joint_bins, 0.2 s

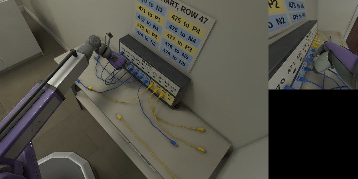R joints -32 96 184 -50 -79 129, 767 267 161, 63 11 -77, 17 -99 0, 0, tips 20 35 121, 20 59 122, 7 33 70, -8 28 65, -17 31 56. Torso joints 542. Base. Camera 419 -312 873, 33 46 -82, 85 -52 5

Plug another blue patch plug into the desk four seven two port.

130 128 128 133 134 125 0 128 128 128 128 128 128 128 128 128 128 128 128 128 128 128 128 128 128 128
